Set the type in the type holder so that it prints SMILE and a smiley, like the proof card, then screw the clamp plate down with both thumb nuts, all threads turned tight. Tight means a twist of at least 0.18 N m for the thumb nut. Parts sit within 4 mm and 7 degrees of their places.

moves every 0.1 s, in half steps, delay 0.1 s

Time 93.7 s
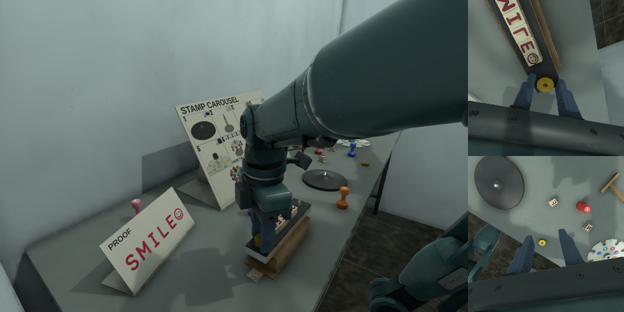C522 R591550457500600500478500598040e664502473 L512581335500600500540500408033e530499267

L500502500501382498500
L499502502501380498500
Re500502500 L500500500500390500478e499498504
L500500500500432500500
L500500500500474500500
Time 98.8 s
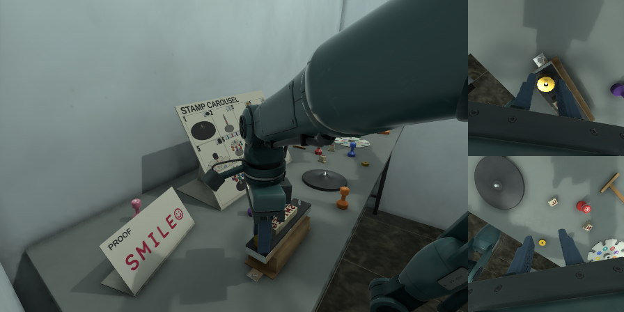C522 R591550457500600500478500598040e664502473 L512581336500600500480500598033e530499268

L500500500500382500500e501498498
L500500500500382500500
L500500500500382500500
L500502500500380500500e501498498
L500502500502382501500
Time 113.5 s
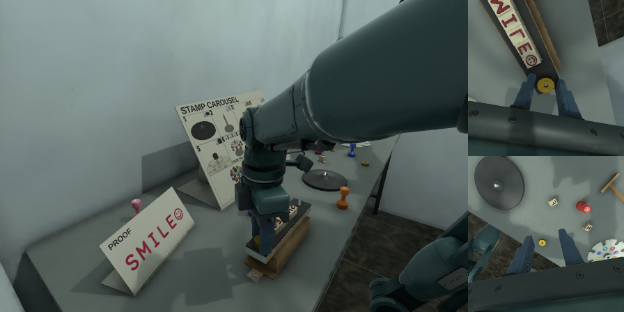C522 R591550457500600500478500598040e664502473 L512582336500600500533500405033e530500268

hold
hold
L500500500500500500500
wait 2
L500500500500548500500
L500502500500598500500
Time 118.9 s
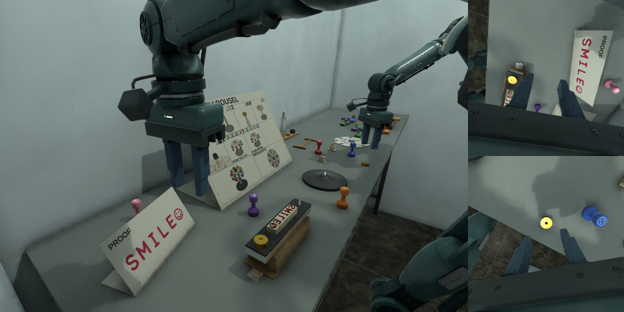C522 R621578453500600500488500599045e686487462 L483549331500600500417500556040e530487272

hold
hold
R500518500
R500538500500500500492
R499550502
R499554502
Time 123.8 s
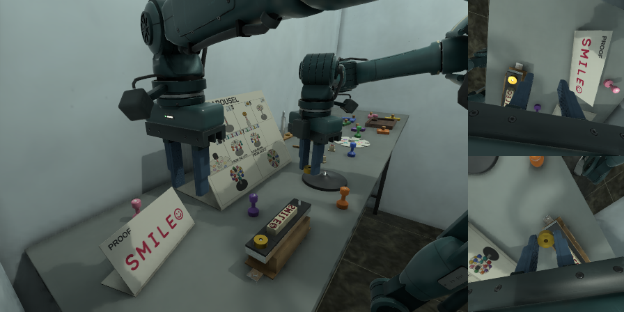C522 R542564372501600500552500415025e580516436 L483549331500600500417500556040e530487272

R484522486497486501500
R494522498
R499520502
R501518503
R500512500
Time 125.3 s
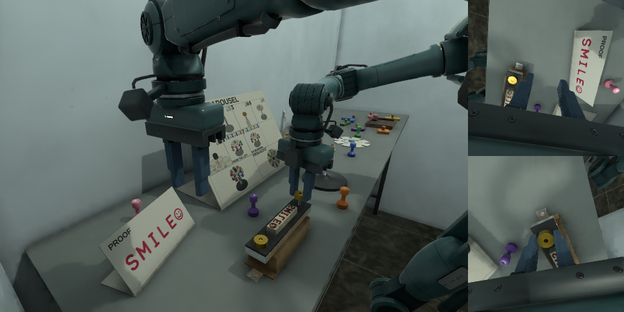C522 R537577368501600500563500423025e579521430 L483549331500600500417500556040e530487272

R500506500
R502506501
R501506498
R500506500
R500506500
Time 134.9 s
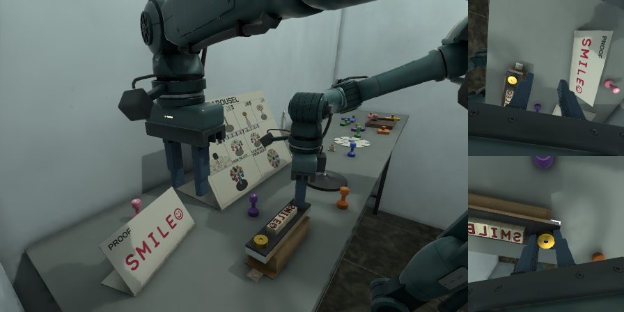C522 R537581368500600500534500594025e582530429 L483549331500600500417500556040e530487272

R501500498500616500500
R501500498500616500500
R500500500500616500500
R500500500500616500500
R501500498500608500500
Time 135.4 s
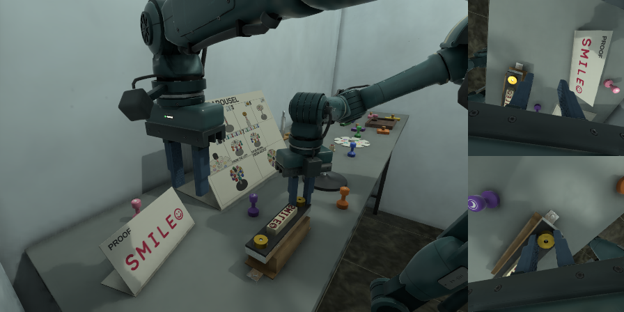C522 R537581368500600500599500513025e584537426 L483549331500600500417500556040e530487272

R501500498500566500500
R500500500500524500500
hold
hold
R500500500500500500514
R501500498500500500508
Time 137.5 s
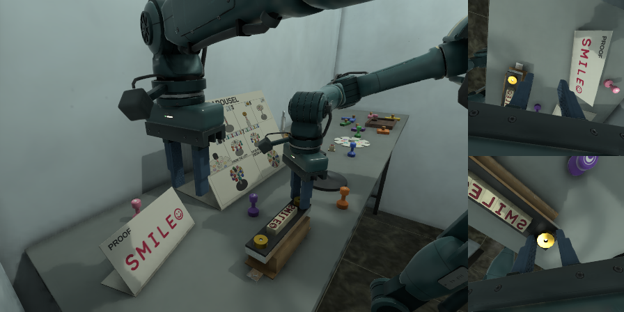C522 R537581368500600500465500594033e580526429 L483549331500600500417500556040e530487272

R500500500500386500500
R500502500500384500500
R500502500498384499500
R499500502498382499500
R500500500500386500500
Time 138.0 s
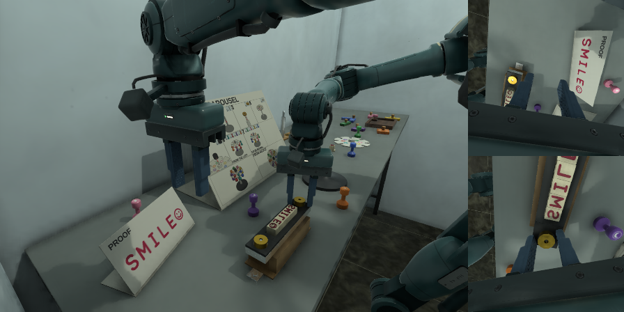C522 R537581368500600500401500512033e579520430 L483549331500600500417500556040e530487272

R500500500500384500500
R500500500500382500500
R499500502500384500500
R500500500500384500500
R500500500500386500500
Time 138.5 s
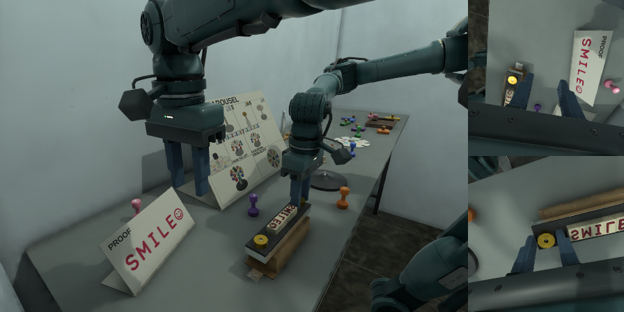C522 R537581368500600500444500417033e578516430 L483549331500600500417500556040e530487272

R500500500500384500500
R500498500500384500500
R502498501500386500500
R500498500500408500478
R500500500500458500500
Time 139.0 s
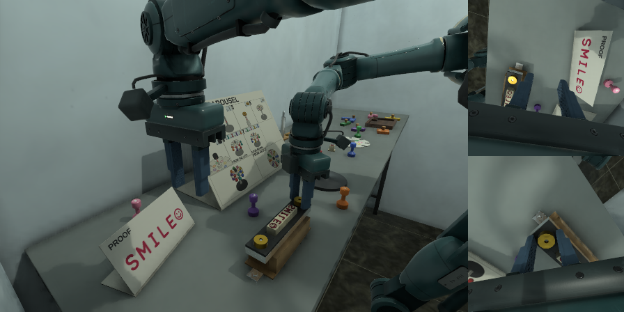C522 R538581368500600500547500412033e577512431 L483549331500600500417500556040e530487272

R500502500501488498500
hold
hold
hold
R500502500500550500500
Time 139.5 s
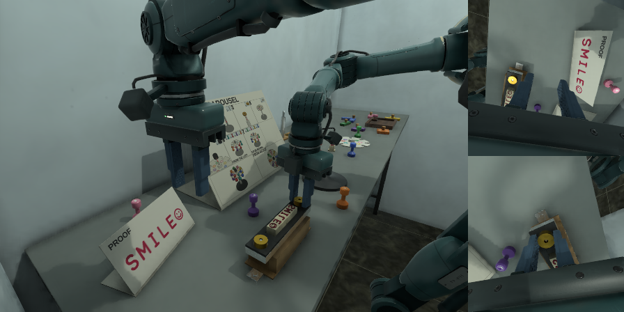C522 R537581368501600500563500423025e577512430 L483549331500600500417500556040e530487272

R500502500500598500500e504516501
R500502500500616500500
R500502500500618500500
R500502500500616500500
R500502500500618500500
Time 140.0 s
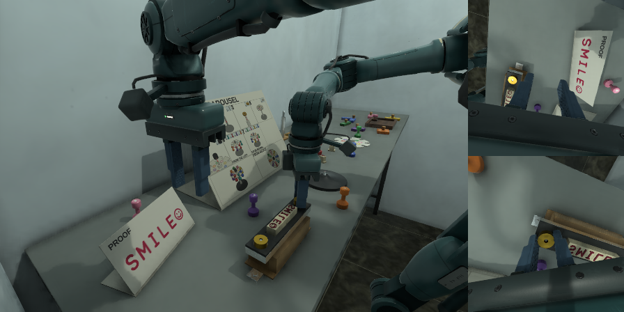C522 R537581368501600500479500402025e577515431 L483549331500600500417500556040e530487272

R500502500500618500500
R500502500500620500500
R500502500500620500500
R500502500500616500500
R500502500500616500500
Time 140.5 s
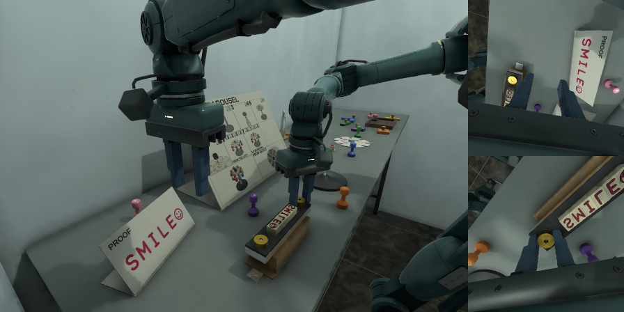C522 R537581368500600499403500474025e578518430 L483549331500600500417500556040e530487272

R500502500500618500500
R500502500500618500500e506526496
R502502501500618500500
R502502501500616500500
R500502500501618498500
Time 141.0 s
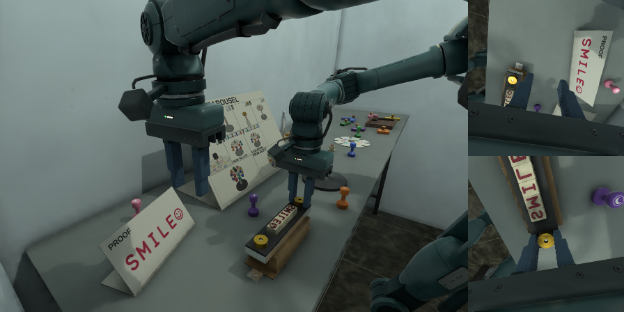C522 R537581368499600500433500574025e580523430 L483549331500600500417500556040e530487272

R500502500501616498500
R502502501500618500500
R502502501500616500500
R502502501500614500500
R502502501500616500500
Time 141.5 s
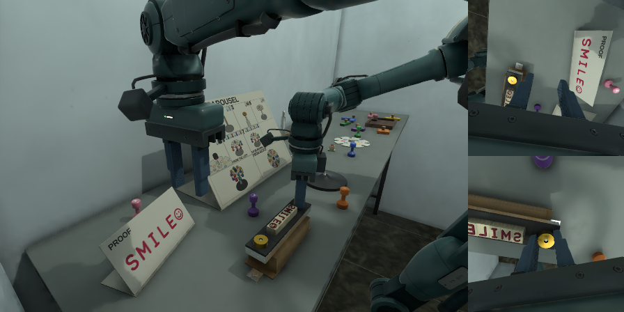C522 R537581368500600500534500594025e581529429 L483549331500600500417500556040e530487272

R502502501500618500500
R502502501500614500500
R503502499500614500500e514534486
R501502498500616500500
R501502498500608500500
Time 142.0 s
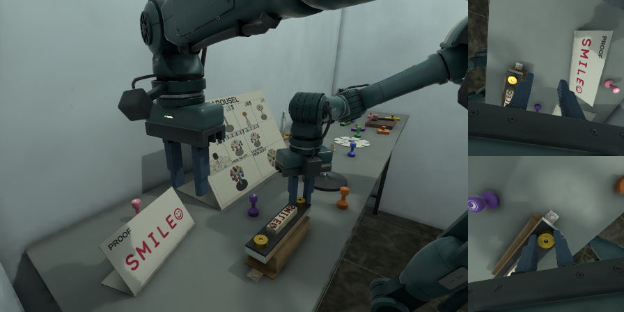C522 R537581368500600501599500512025e584536426 L483549331500600500417500556040e530487272

R500502500500566500500
R500502500500524500500
hold
hold
R500502500500500500514
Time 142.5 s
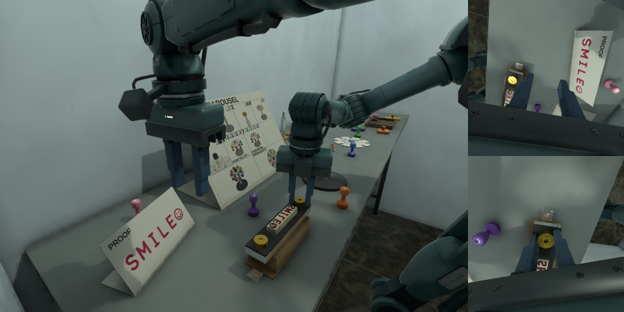C522 R537581368500600501596500471025e585540424 L483549331500600500417500556040e530487272

R500502500500500500509
hold
hold
R501500498500490500500
R501500498500450500500
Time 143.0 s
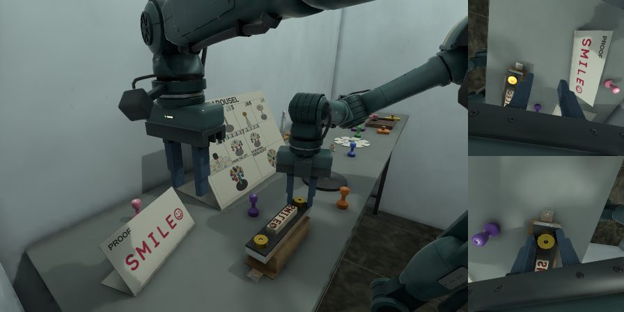C522 R537581368500600501596500472034e585540424 L483549331500600500417500556040e530487272

R500500500498408499500
R499500502498388499500
R499500502500386500500
R498500499500386500500
R500500500500384500500
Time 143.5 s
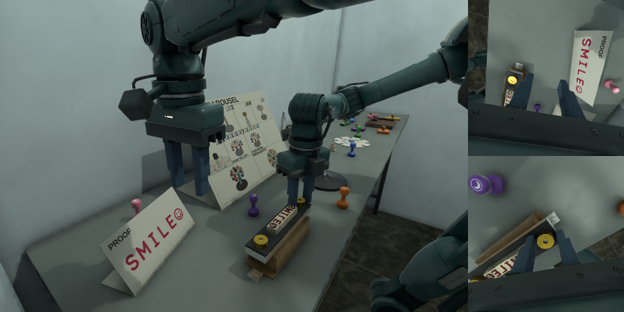C522 R537582368500600501582499557034e583534427 L483549331500600500417500556040e530487272

R500500500500382500500
R500500500498382499500
R500500500498384499500
R500500500500386500500
R500498500499384502500
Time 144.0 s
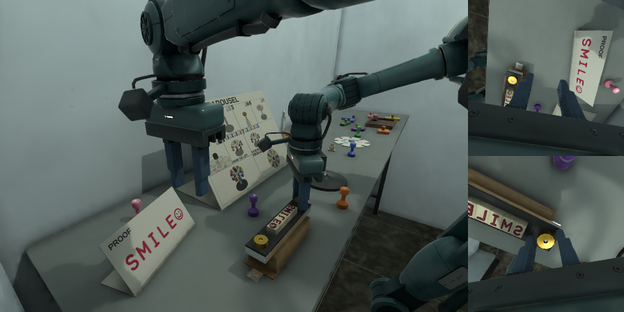C522 R537582368500600500486500599034e581527429 L483549331500600500417500556040e530487272

R500498500500384500500
R500500500500384500500
R498500499500382500500
R500500500500386500500
R500498500498384499500e497492501
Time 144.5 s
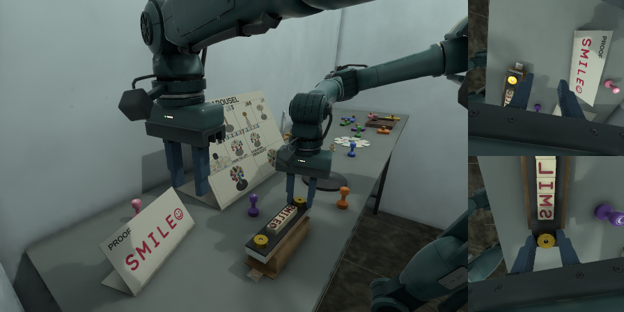C522 R537581368500600500406499533034e579521430 L483549331500600500417500556040e530487272

R500500500498384499500
R500500500500384500500
R500500500500386500500
R500500500500384500500
R499500502500382500500
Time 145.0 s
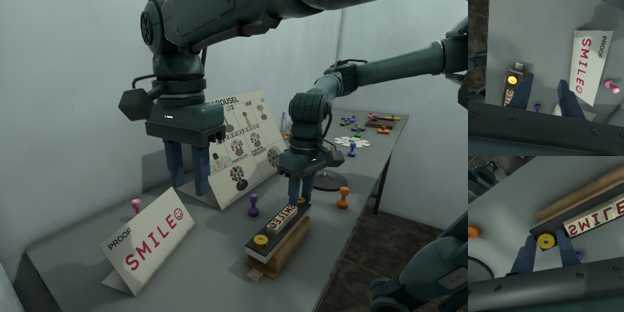C522 R537581368500600499427500432034e578518430 L483549331500600500417500556040e530487272

R500500500500384500500
R500500500500382500500
R500500500500384500500
R500500500500384500500
R500500500500390500478
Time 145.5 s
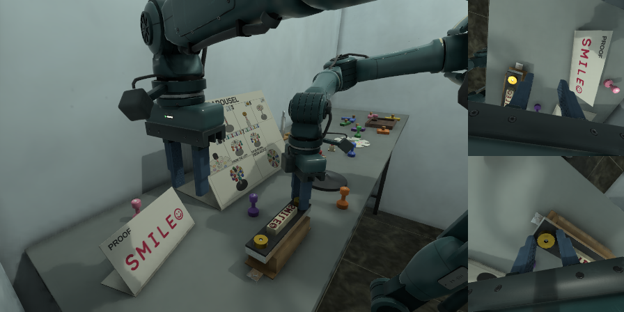C522 R537581368500600500527500404034e577514431 L483549331500600500417500556040e530487272

R500500500500432500500
hold
hold
hold
hold
R500500500500548500500
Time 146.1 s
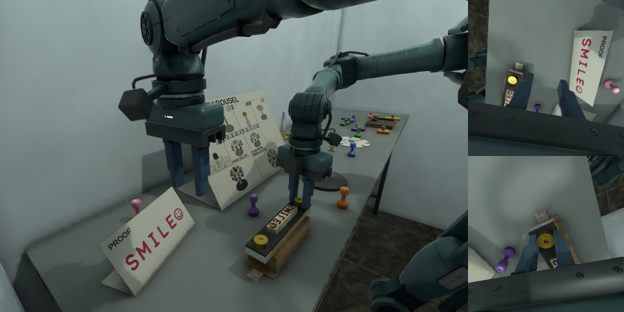C522 R537581368500600500563500422025e577512430 L483549331500600500417500556040e530487272

R502502501500596500500
R500502500500614500500
R500502500500618500500
R500502500500616500500
R500502500500616500500
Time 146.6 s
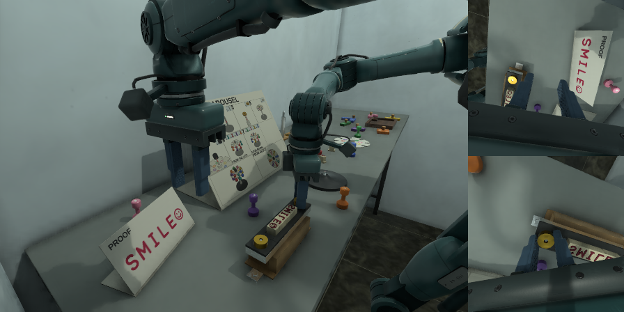C522 R537581368500600500478500402025e577514430 L483549331500600500417500556040e530487272

R500500500500616500500
R500500500500616500500
R500500500500616500500
R500500500500616500500
R500500500500616500500e507526498
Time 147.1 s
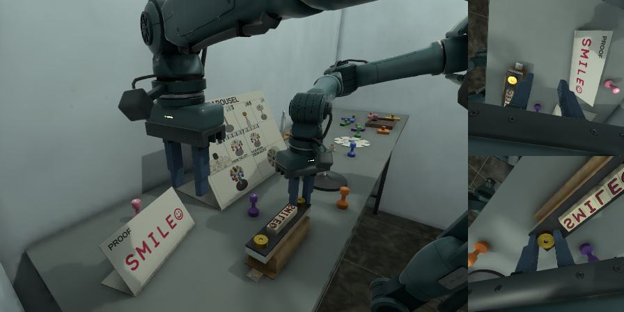C522 R537581368500600500403500474025e578518430 L483549331500600500417500556040e530487272

R500500500500616500500
R500500500500616500500
R500502500500616500500
R500502500500616500500
R500502500500616500500
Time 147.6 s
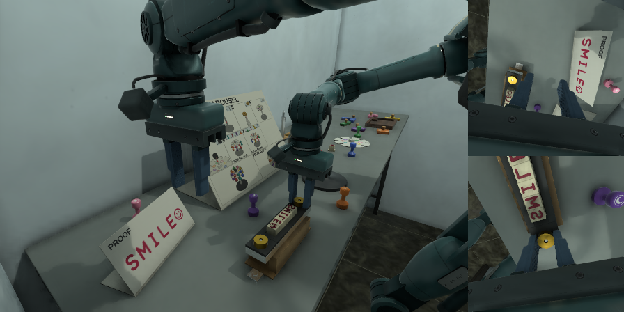C522 R537581368500600500432500573025e580524430 L483549331500600500417500556040e530487272

R500502500500618500500
R500502500500618500500
R502502501500616500500
R502502501500618500500
R502500501500618500500
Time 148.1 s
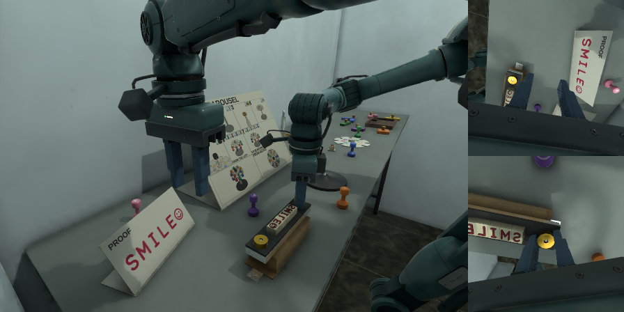C522 R537582368500600500534500594025e581529429 L483549331500600500417500556040e530487272

R502500501500618500500
R500500500500614500500
R500502500500616500500
R500502500500616500500
R502502501500608500500
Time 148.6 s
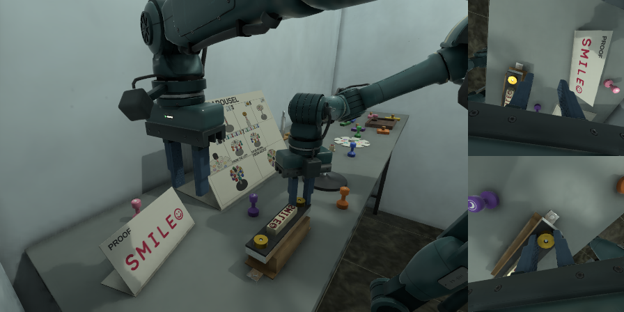C522 R537582368500600500599500513025e584536426 L483549331500600500417500556040e530487272

R502502501500566500500
R502502501500524500500
hold
hold
R502502501500498500514
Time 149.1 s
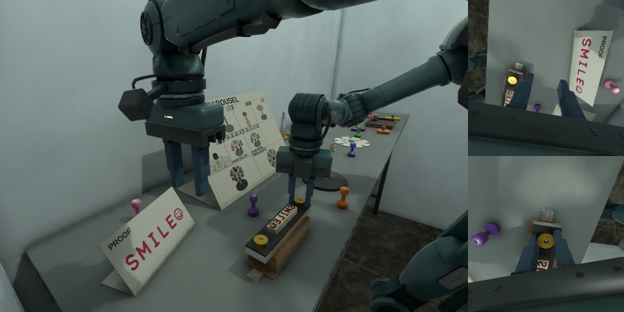C522 R537582368500600500596500471025e585539425 L483549331500600500417500556040e530487272

R502502501500498500509
hold
hold
R498500499500492500500
R498498499500452500500
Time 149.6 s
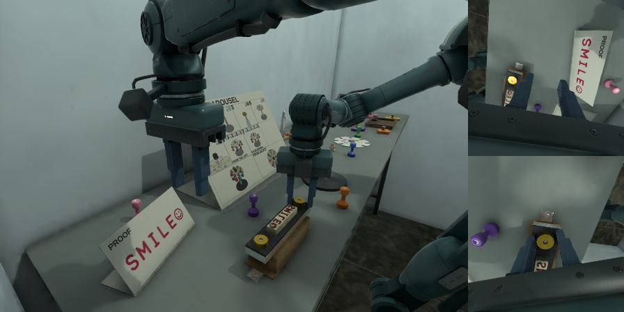C522 R538582368500600500596500473034e585539425 L483549331500600500417500556040e530487272

R500498500500408500500
R500498500500388500500
R500500500500382500500
R500500500500382500500
R500498500500384500500
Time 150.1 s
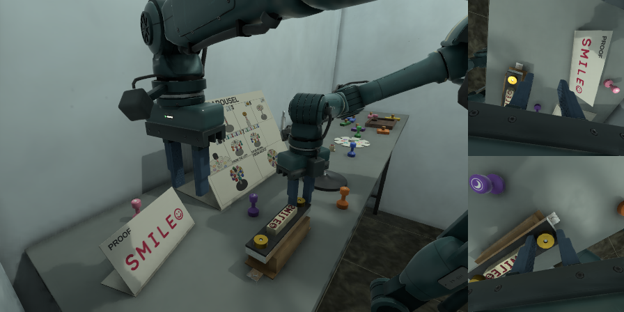C522 R537582368500600501581500558034e583533427 L483549331500600500417500556040e530487272

R500498500500384500500
R500500500500384500500e494480506
R500500500500386500500
R500500500500382500500
R500500500498384499500
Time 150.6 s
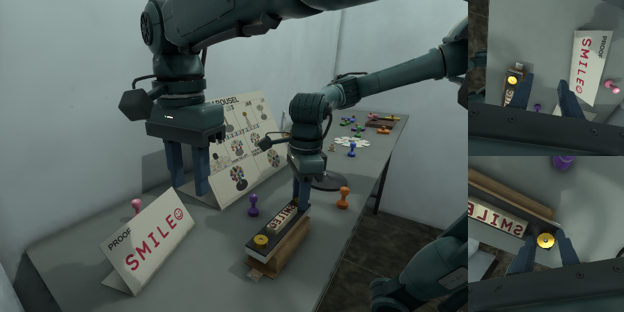C522 R537581368499600500486500599034e581527429 L483549331500600500417500556040e530487272

R500500500498384499500
R500500500500384500500
R498500499500384500500
R499500497500382500500
R500500500500382500500
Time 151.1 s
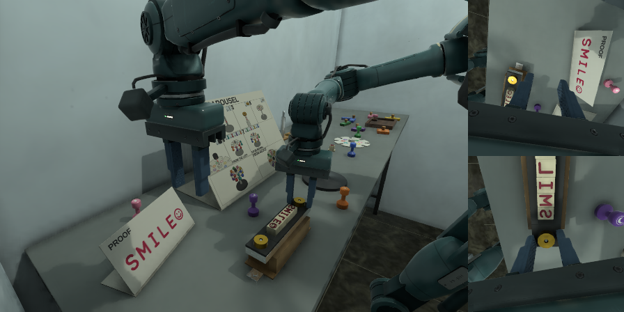C522 R537582368500600500406500533034e579521430 L483549331500600500417500556040e530487272

R500500500500382500500
R500500500500384500500
R500500500500384500500
R502500501500386500500
R500500500498384499500
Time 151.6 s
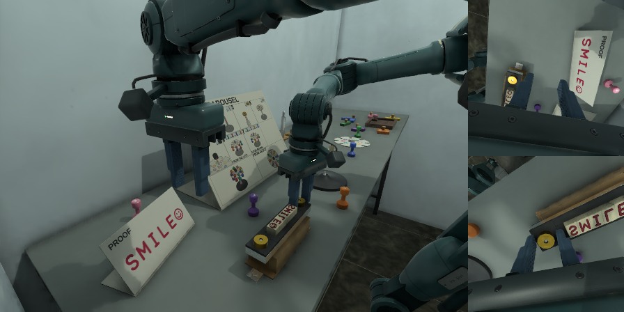C522 R537582368500600500428500431034e578517430 L483549331500600500417500556040e530487272

R499500502500384500500
R497500501500384500500
R501500498500384500500
R500500500500384500500
R500498500500394500477
